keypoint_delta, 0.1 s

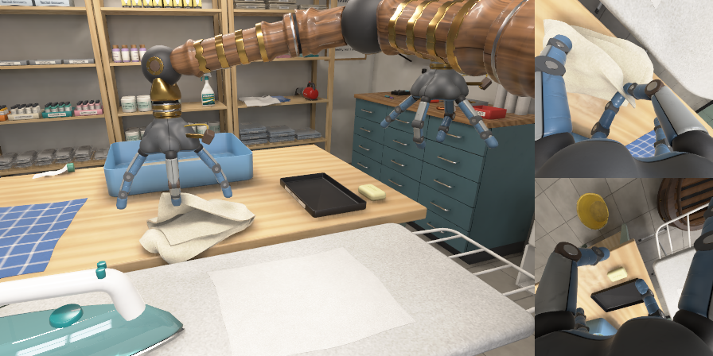R 432 242 928, 0 100 0, -78 0 -62, 75, tips 0 -47 179, 146 0 157, 0 47 179, -146 0 157. L -210 319 741, 2 100 -9, 24 -9 -97, 0, tips 0 12 177, 116 0 177, 0 -9 174, -116 0 177. Camera 424, -1 35 94, 100 2 0

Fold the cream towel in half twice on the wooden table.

R500500500504500503496500497t500500500i500500501m500500500r500500500 L503457501498501514499499505t500482488i500500500m500522484r500500500
